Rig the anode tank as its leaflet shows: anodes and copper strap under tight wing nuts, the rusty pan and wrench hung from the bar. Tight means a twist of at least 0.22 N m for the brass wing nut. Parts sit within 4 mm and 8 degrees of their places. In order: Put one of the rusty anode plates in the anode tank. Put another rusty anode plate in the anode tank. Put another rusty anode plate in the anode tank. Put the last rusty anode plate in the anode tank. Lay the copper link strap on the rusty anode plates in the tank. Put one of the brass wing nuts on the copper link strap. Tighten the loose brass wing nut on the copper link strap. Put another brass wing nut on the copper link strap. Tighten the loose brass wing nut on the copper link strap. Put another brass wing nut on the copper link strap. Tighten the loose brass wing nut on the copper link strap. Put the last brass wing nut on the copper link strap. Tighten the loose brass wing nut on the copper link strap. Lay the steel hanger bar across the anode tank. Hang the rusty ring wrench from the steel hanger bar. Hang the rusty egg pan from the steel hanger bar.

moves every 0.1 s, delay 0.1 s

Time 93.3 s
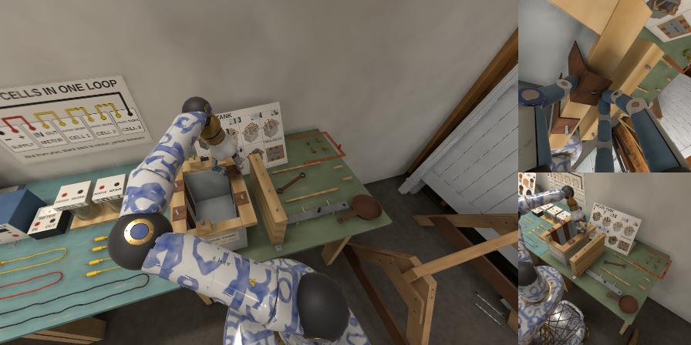C548 R481632376531593519589464529024t500452647i503503648m493504647e451585289

hold
hold
R500504500
R500509500
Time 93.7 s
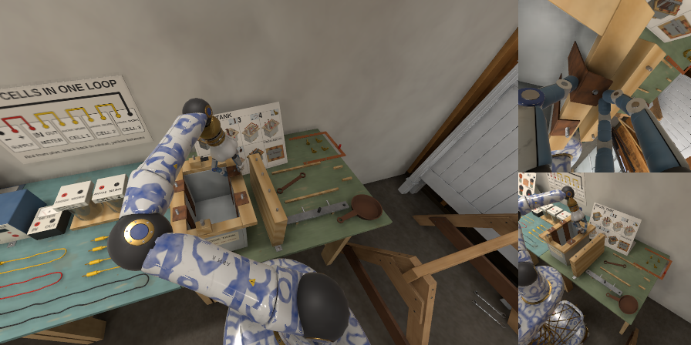C548 R481633376531593519589464529024t500452646i504503648m493504647e450585289

R500509500
R500506499e501496498
R500503499e501495498
Re501497499
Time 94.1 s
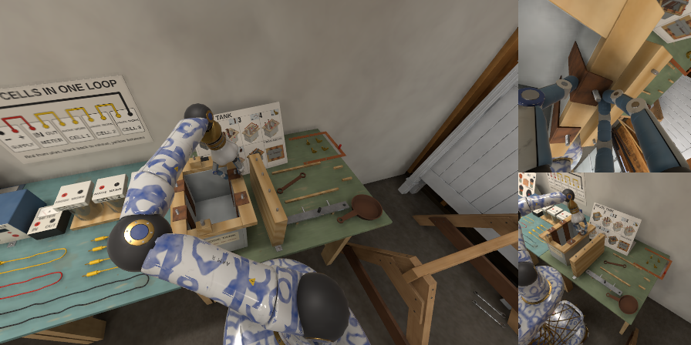C548 R481636375531593519589464529024t500452646i504503648m493504647e450586289

hold
hold
R500500500i481488485m518490487
Rt500509499i495496494m505498495
